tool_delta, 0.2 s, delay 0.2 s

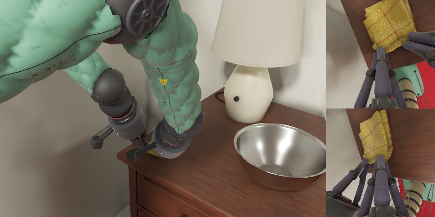R 4 487 681, -16 76 63, 85 43 -30, 5. L -49 493 718, 27 88 40, 82 1 -57, 5. Camera 1413, 1 47 88, 100 -1 0

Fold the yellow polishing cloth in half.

R489501502500499501511 L489500502500498500510
